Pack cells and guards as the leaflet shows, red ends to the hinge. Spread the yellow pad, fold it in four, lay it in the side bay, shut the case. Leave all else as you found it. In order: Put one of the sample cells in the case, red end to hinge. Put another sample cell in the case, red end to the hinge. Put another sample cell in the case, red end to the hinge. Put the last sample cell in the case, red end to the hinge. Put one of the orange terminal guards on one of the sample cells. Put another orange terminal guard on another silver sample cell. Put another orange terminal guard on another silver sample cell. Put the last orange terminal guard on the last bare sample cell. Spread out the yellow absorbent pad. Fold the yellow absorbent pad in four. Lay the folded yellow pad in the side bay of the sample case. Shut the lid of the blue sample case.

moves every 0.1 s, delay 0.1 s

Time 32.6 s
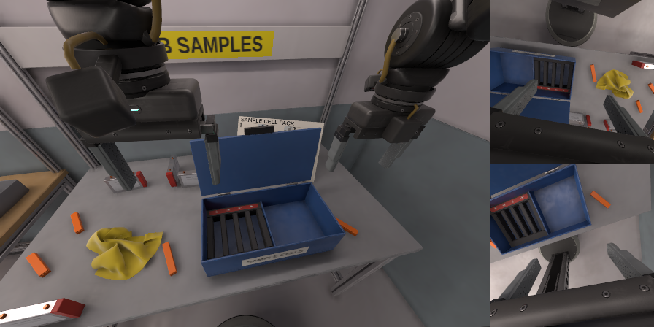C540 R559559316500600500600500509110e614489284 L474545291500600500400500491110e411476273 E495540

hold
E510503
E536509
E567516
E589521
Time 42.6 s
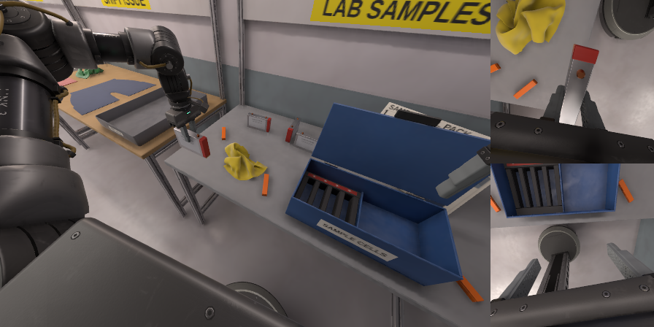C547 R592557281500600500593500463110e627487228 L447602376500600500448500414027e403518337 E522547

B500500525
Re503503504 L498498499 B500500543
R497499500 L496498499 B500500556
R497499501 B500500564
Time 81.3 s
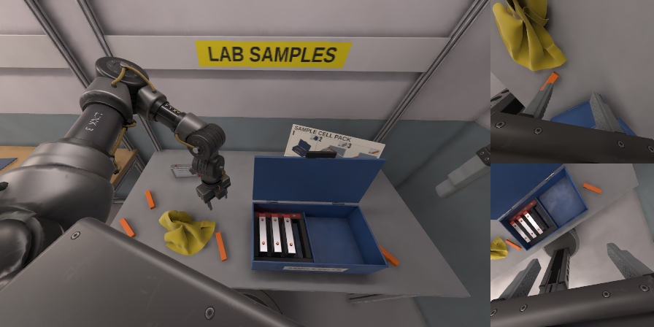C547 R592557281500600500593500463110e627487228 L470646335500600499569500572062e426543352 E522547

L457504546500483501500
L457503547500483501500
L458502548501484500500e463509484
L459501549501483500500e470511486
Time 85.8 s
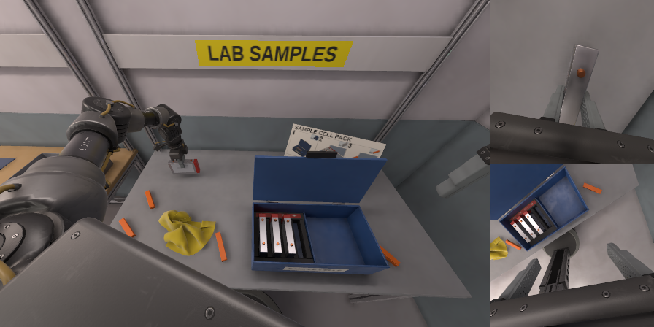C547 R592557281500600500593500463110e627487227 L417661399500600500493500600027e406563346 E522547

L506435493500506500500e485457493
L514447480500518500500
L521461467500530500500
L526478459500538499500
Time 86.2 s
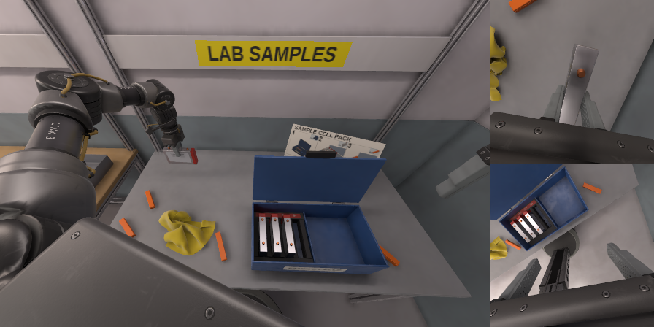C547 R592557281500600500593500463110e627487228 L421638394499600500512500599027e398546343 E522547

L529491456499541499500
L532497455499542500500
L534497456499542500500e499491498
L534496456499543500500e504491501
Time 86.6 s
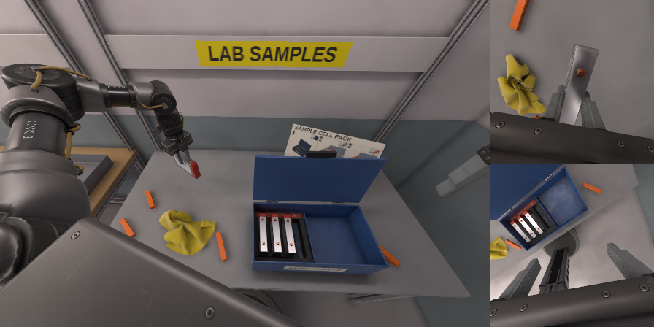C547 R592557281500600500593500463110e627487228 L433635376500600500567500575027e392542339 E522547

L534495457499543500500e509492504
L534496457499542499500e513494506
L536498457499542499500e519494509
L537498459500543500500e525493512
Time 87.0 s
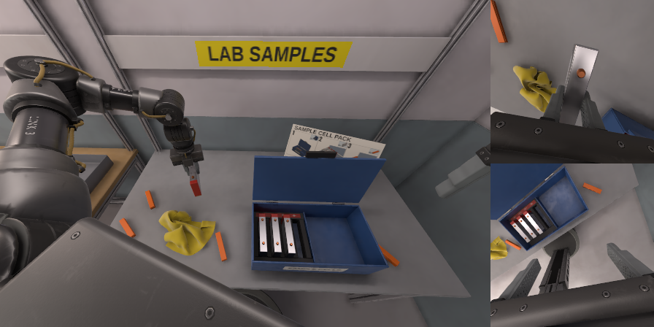C547 R592557281500600500593500463110e627487228 L448634358500600500598500520027e395539340 E522547

L537498461500542500500e532495514
L538498461499542500500e537495515
L538499463499542500500e545496514
L540498465499542500500e549496514
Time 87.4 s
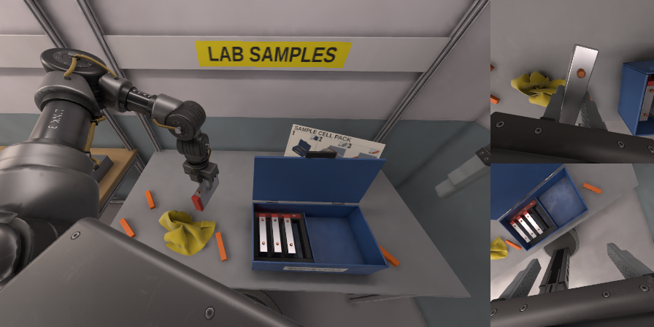C547 R592557281500600500593500463110e627487228 L464635341500600500591500458027e408537346 E522547

L541498465499542500500e554497512
L543497466500542499500e559496508
L544497468500541500500e561497505
L547496471499541500500e563498500
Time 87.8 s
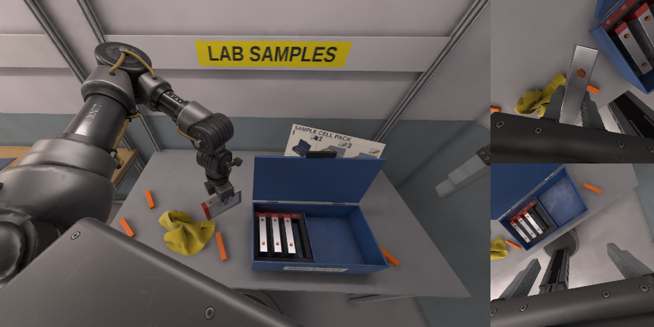C547 R592557281500600500593500463110e627487228 L482635327500600500548500412027e432536351 E522547

L548498474499541500500e561499496
L549499478500542499500e559499491
L549498482500541499500e553499488
L551497484500542500500e551498486
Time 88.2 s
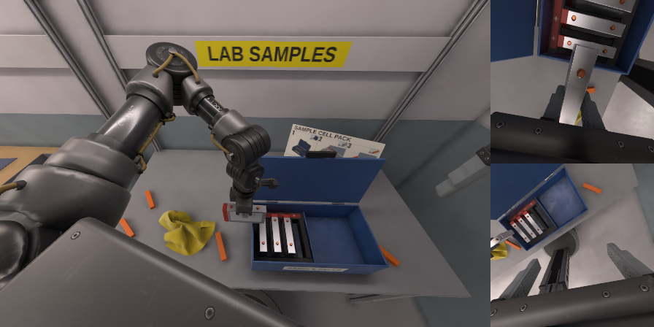C547 R592557281500600500593500463110e627487228 L502635316499600500487500401027e459536350 E522547

L552496487500542500500e549498483
L553497489500542500500e545498482
L552498491500541499500e541497480
L553499494500542499500e540498478
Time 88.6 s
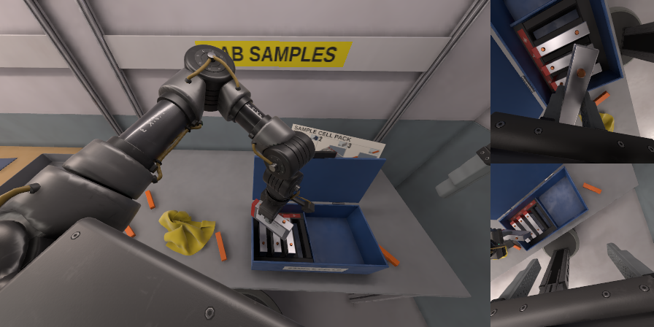C547 R592557281500600500593500463110e627487228 L525635311499600500431499427027e480536344 E522547

L553500497500542499500e539496475
L553500500500542500500e538497473
L550501503500540499500e536499472
L535509502500528499500e526506480
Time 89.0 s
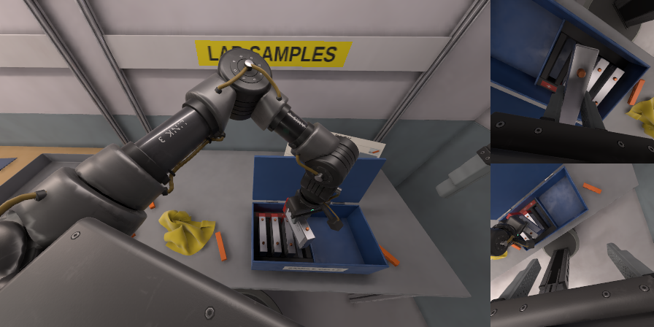C547 R592557281500600500593500463110e627487228 L547636310499600500402499482027e498535333 E522547

L518516501501515499500e517512488
L505511500500506499500e507507495
L499502501
hold
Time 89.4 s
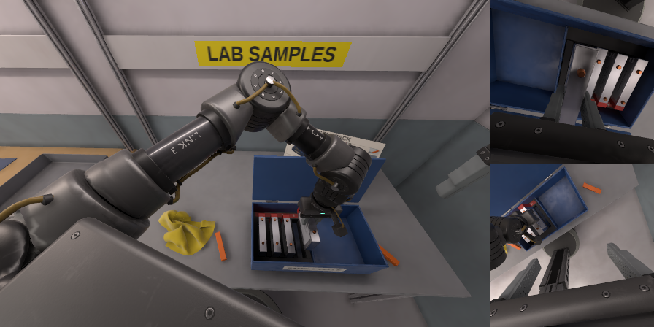C547 R592557281500600500593500463110e627487228 L555641311500600500400500503027e505539327 E522547

hold
hold
hold
hold
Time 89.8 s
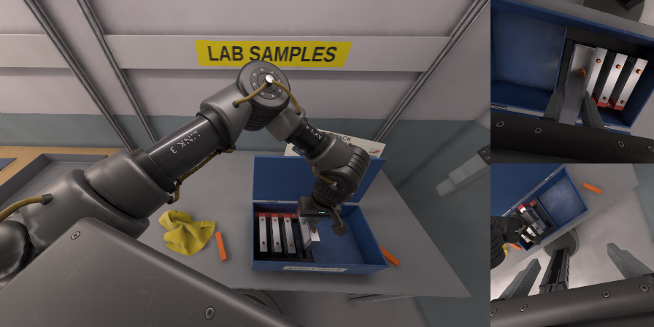C547 R592557281500600500593500463110e627487228 L555641311500600500400500503027e505538327 E522547

L499497499
hold
L499497499
hold
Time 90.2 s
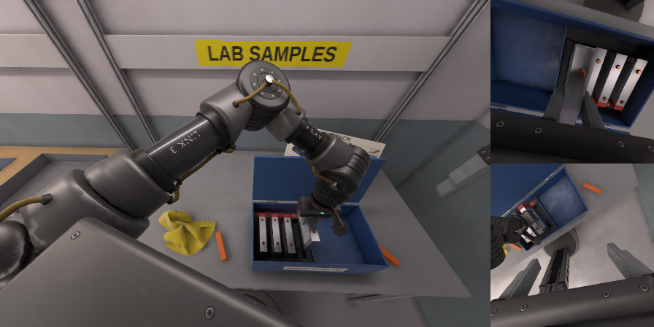C547 R592557281500600500593500463110e627487228 L555641311500600500400500503027e505538327 E522547

hold
L499506499
L499516498501500500500
L498525497
L499529498e504527500
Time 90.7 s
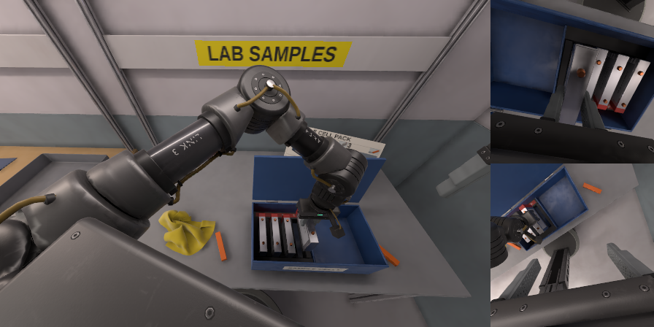C547 R592557281500600500593500463110e627487228 L555645310500600500400500503027e506541327 E522547

Re501500500 L499527499e501532502
L500520499
L499514499500499500500
L499509499
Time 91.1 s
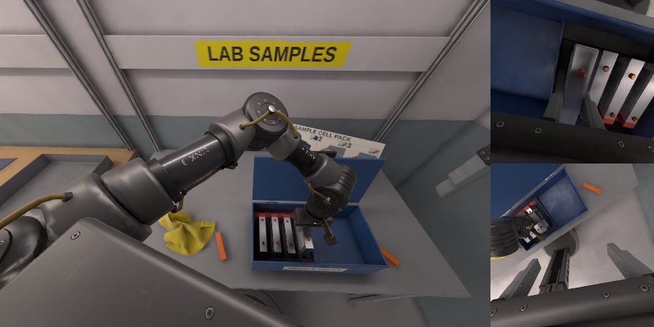C547 R592557281500600500593500463110e627487228 L554658310500600501400500503027e507553327 E522547

L499506499500500500500
L499506500
L499503500
hold
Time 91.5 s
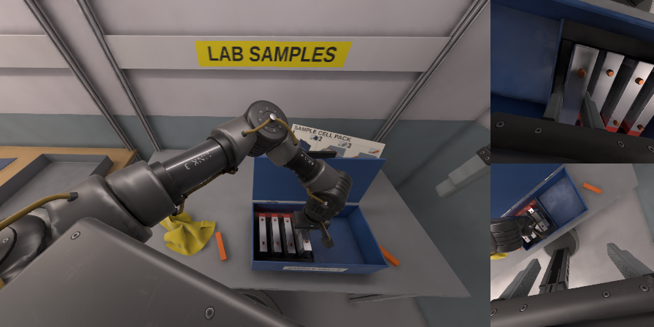C547 R592557281500600500593500463110e627487228 L554662310500600501400500502027e508557327 E522547

hold
hold
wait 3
L498497500
hold
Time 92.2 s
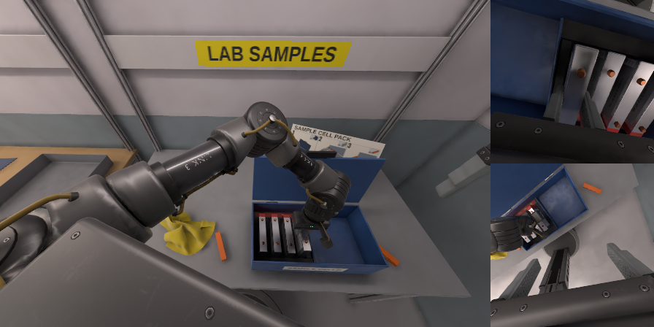C547 R592557281500600500593500463110e627487228 L554663310500600500400500503027e507557327 E522547

hold
R505510502500497500460e500499498 L498506500
R512523505500492500460e504504500 L498515500e501518498
R520538507500488500460e514516507 L499517500e500522498
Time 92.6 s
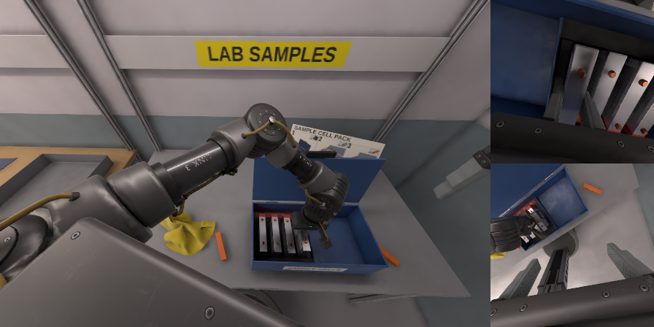C547 R593560282500600500594500466107e627487228 L554665310501600501400501503027e507558327 E522547

R526549510500485500460e521527513 L499514501500500501515e500517498
R530555512500483500470e523531516 L498509501500500501506
R531556512501482500500e522534516 L498504500
R531555511501482499500e520534514
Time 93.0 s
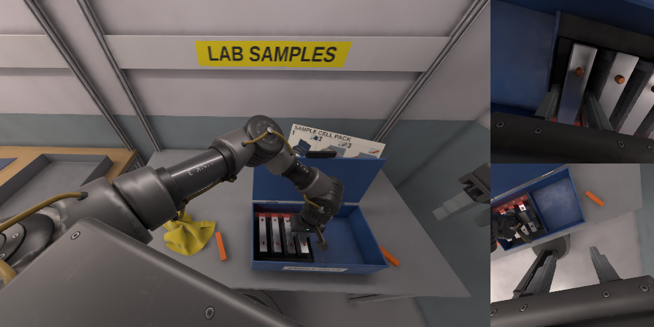C547 R605582286499600499599501489056e634496233 L554670310500600501400500503042e507565327 E522547

R532554510501482499500e518534512 L500501499
R532553510501482500500e518537511
R531555510501482500500e518543511 L501498500
R530557511501482499500e517546511 L501490500
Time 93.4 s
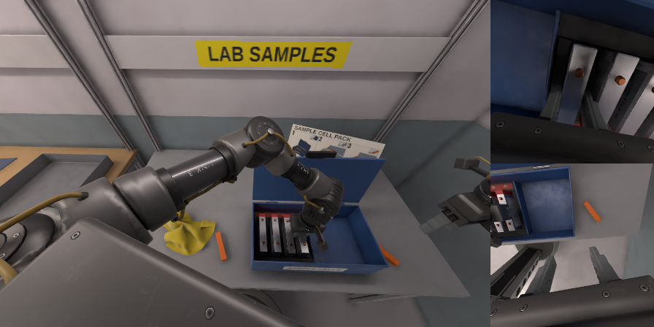C547 R618605291499600500599501516056e643511239 L554671310500600501400500503033e507566327 E522547

R530556511501483499500e514546510 L501479499
R530556511501483499500e512547508 L500465500
R530557510501482499500e509547508 L499457499
R529556510500484500500e506546509 L499459500
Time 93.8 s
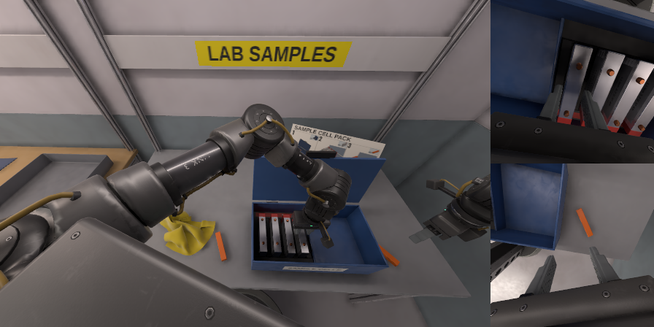C547 R631630295500600500591500541056e649531243 L554659310500600501400500503033e506559328 E522547

R526557509500486500500 L499468500
R520561507501489499500 L499482501
R512560506501493499500e498543510 Le500496500
R505549504e496536506
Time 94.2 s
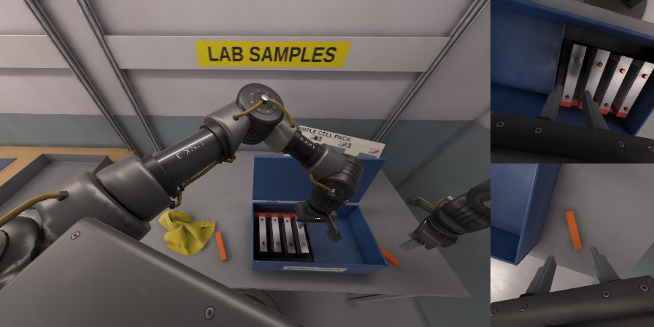C547 R641656298500600499582501557056e650549249 L554648310500600501400500503033e505549330 E522547

R501535502e496524507
R499518501
R499505500501500500500
hold
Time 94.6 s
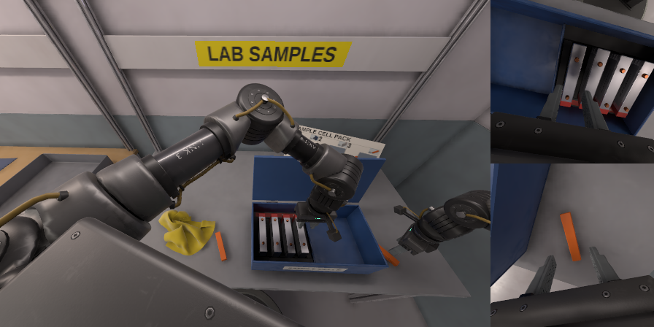C547 R642668299500600499581501558056e648561252 L554648310500600501400500503033e505549330 E522547

hold
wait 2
L500500500
L501500500
hold
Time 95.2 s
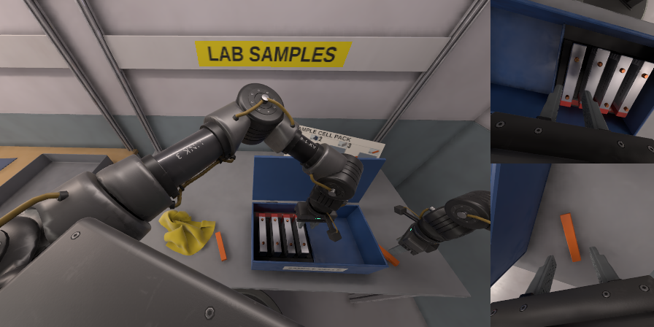C547 R642668299500600500581500558056e648561251 L554648310500600501400500503033e505549330 E522547

L500500500
hold
hold
R499511501
R498524503500499500486
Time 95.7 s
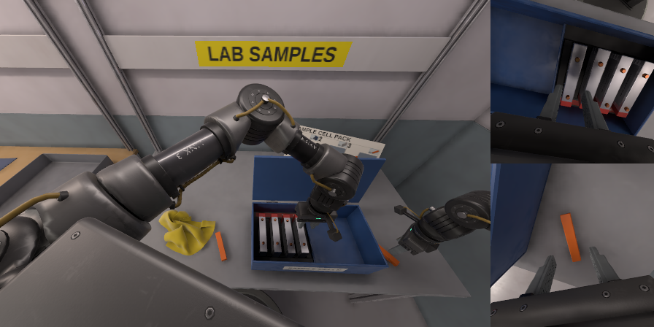C547 R642668299500600500581500558056e648561251 L554648310500600501400500503033e505549329 E522547

R498534503
R498537503
R498532501
R499521500
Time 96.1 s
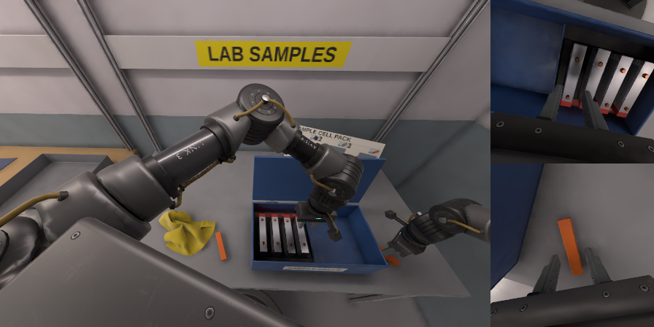C547 R641681300500600500581501559042e645570255 L554648310500600501400500503033e505549329 E522547

R500509500
R500502500
hold
R500500500500500500467
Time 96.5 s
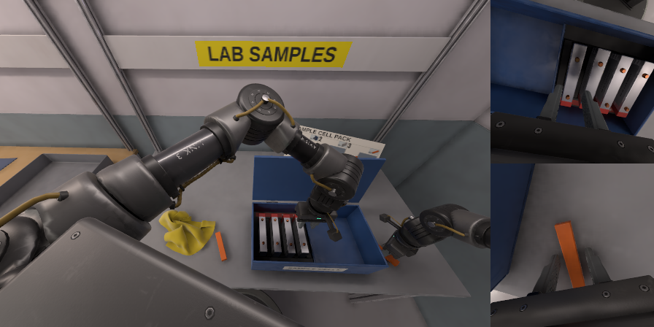C547 R641687301500600500581500559042e644574257 L554648310500600501400500503033e505549330 E522547

hold
hold
hold
hold
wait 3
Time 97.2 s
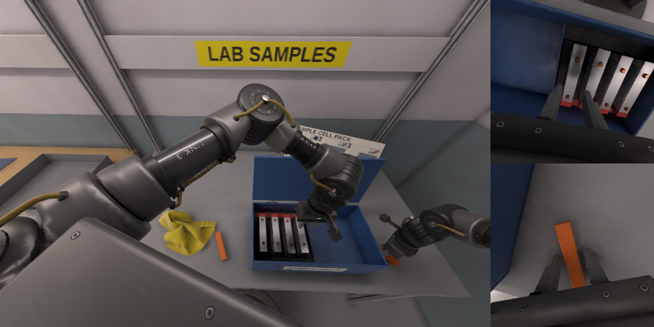C547 R641687301500600500581500559030e644574257 L554648310500600501400500503033e505549330 E522547

hold
hold
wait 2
R499490499
R499478499e506482496
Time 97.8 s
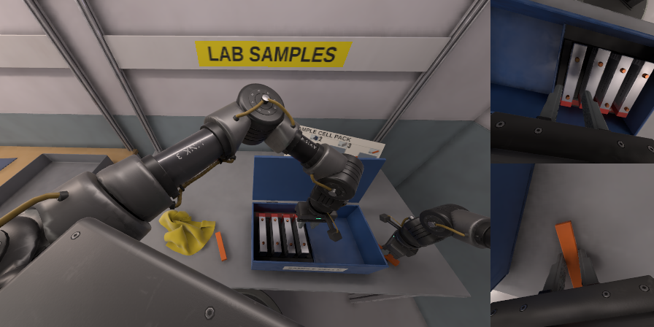C547 R641687300500600500581500559021e643574256 L554648310500600501400500503033e505549329 E522547

R499464499
R499454499500500500500
R500447500
R499445500
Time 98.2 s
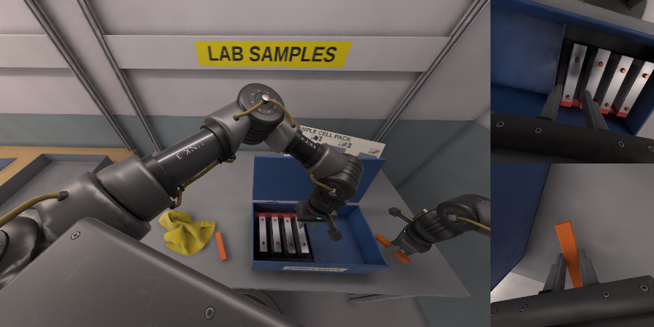C547 R641670300500600501581500559021e647564253 L554648310500600501400500503033e505549329 E522547

R499455500e504472491
R500469500e502478496
R500484500e499489500
Re500496500
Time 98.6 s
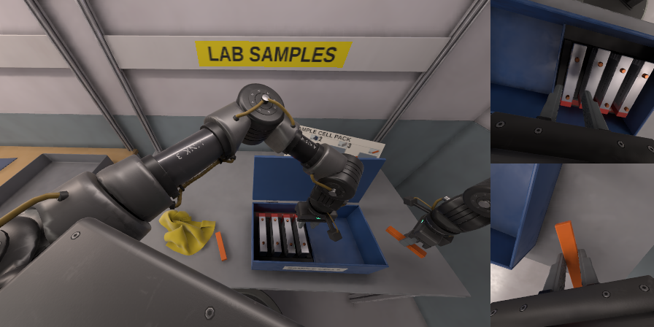C547 R641653300500600501581500559021e650553249 L554648310500600501400500503033e505549330 E522547

hold
hold
B499500500
B492500500
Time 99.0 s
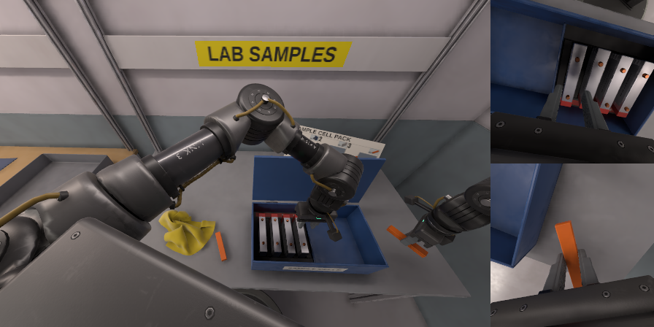C547 R641653300500600500581500559021e650552249 L554648310500600501400500503033e505549330 E522547

B478500500
B463500500
B452500500
B445500500
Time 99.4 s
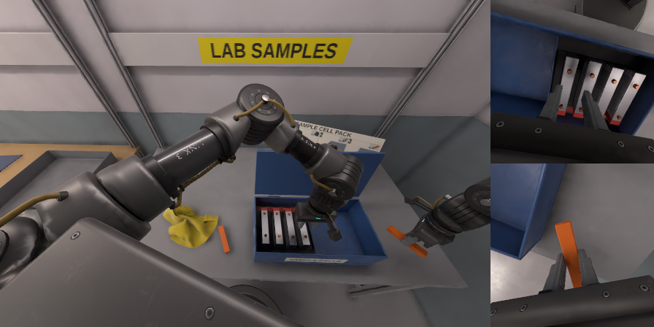C547 R640654299499600499581501559021e649551249 L554649309499600500400499503033e505549329 E522547

B443500500
B447500500
B458500500
B470500500
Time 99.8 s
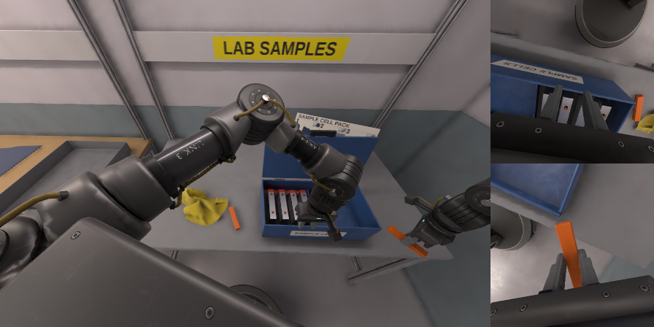C547 R641653301500600501581500559021e651552253 L555648311500600501400500503033e507549333 E522547

B486500500
hold
hold
hold
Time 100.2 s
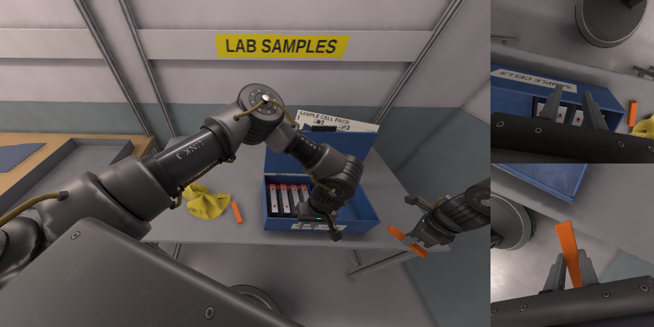C547 R641653300500600500581500559021e650552249 L555648310500600501400500503033e505549330 E522547

hold
hold
hold
hold
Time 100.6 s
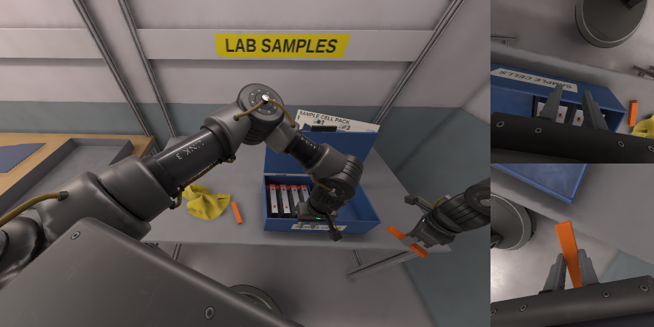C547 R641653300500600500581500559021e650552249 L554648310500600501400500503033e505549330 E522547

hold
R491499508500502500500 L491500493
R480497515500505500500 L481500483
R466496524500508500500 L469500473
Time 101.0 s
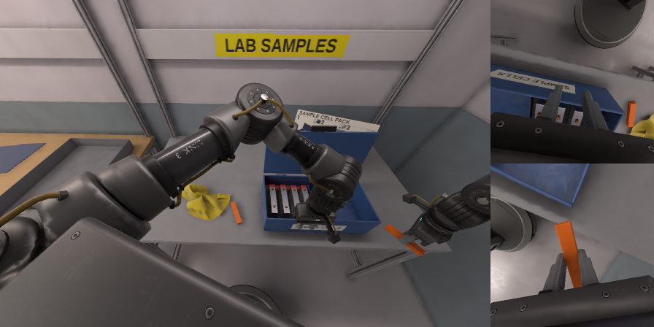C547 R638653302500600500582500557021e649552250 L552648308500600501400500503033e504549330 E522547

R456495531500511500500 L462500468
R452494535500512500500 L466499471
R453495535500513500500 L476499479499500500500
R453496535500513500500 L488500489
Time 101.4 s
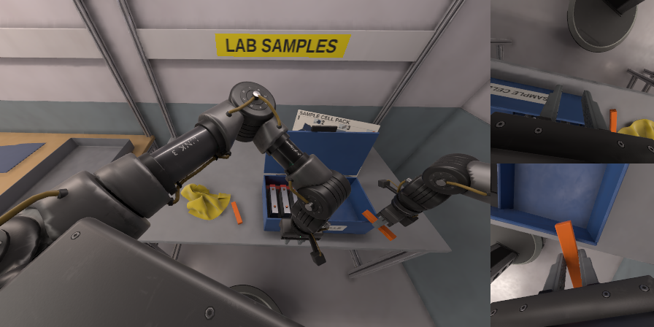C547 R620651315500600500590500543021e642553263 L539648296500600501400500503033e501549333 E522547

R452496536500513500500e466498542
R451497536500512500500
R452497535500512500500 L499500500
R451498535500513500500
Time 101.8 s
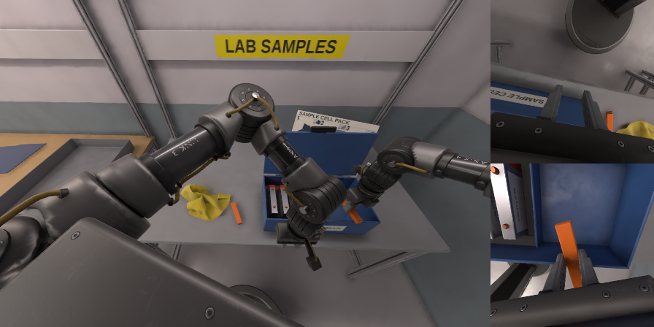C547 R599650331500600500597500525021e627554280 L537649294500600500400500503033e500550333 E522547

R452497537501513500500
R453498535501512500500
R454499533500512500500e448502528
R462499526500509500500e455498521
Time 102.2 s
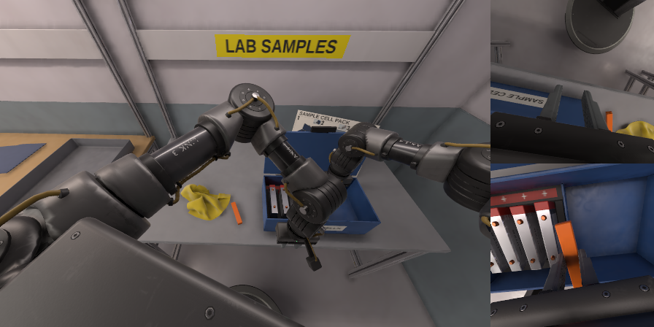C547 R579650346500600500600500506021e608558294 L537649294500600500400500503033e501550333 E522547

R474498518501506500500e469495513
R487499509501503500500
hold
hold
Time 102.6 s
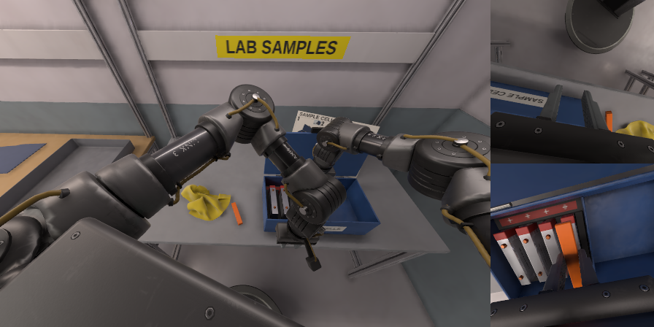C547 R570650352500600500600500498021e594557301 L537650294500600500400500503033e501551333 E522547

hold
R500508495500501500500
R499517490
R500522490
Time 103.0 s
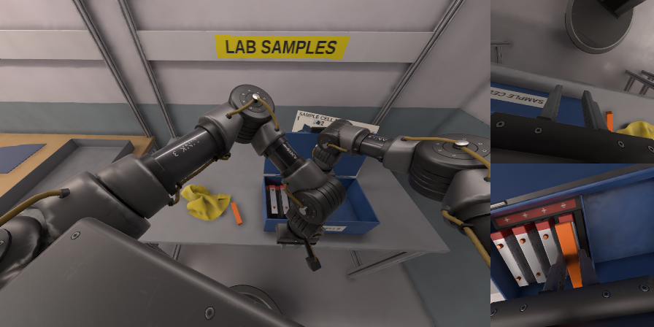C547 R570653351500600500600500498021e594558301 L537650294500600500400500503033e501551333 E522547

R501522493
R501518497
R500512499
R499507500
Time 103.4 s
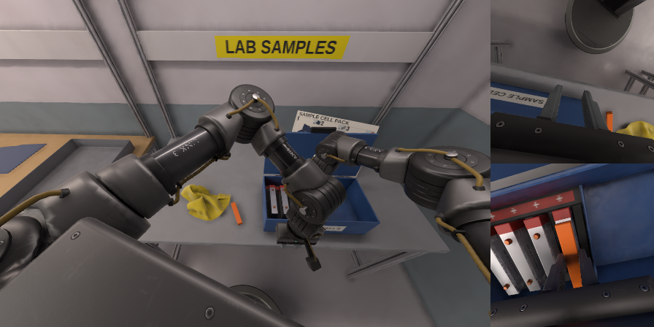C547 R570661348500600500600500497021e595564300 L536650294500600500400500503033e500551333 E522547

R499506500
R500507500
R501507500
hold
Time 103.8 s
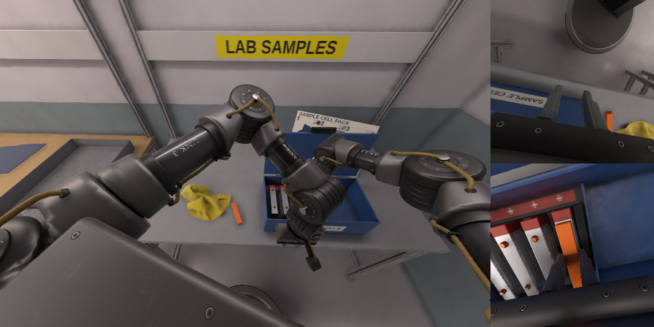C547 R570664349500600500600500497021e594567300 L537650294500600500400500503033e501551333 E522547

hold
hold
R500500501
hold
hold
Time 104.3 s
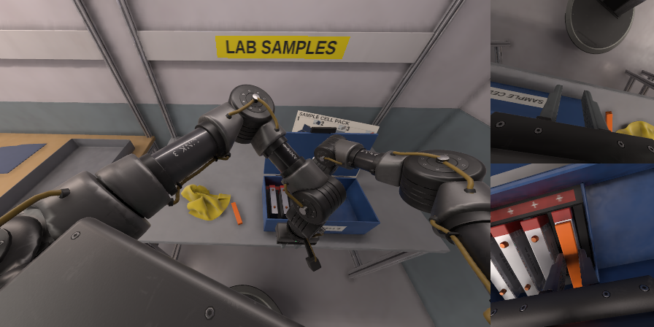C547 R570664349500600500600500497021e594567300 L537650294500600500400500503033e501551333 E522547

hold
R501502499500501500514 L490500508500498500523
R501503498500501500510 L479500519500496500500
L467500532500493500500
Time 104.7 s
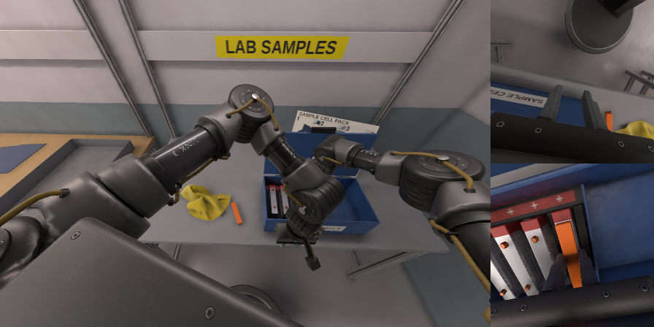C547 R570664349500600500600500497024e594567300 L535650295500600500400500502033e499551335 E522547

L458500541500491500500
R499497501 L454500546500490500500
R500492500500499500500 L454500548500490500500
R501480500 L455499546500490500500
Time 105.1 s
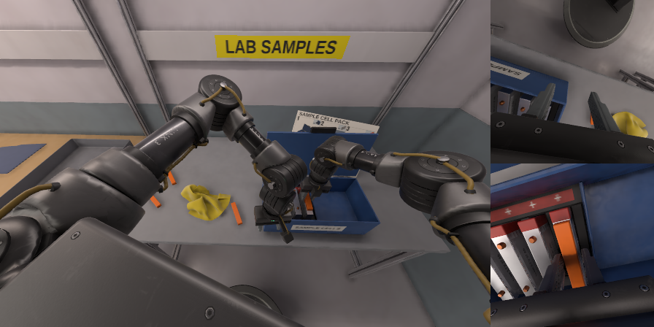C547 R570664348500600500600500497031e595567299 L519650311500600500401500489056e479550346 E522547

R502471500 L455500545500489500500
R501470499 L456502544500489500500e442496510
R500475499 L457507543500490501500e448499506
R499486500 L468525534500493501500e465517503
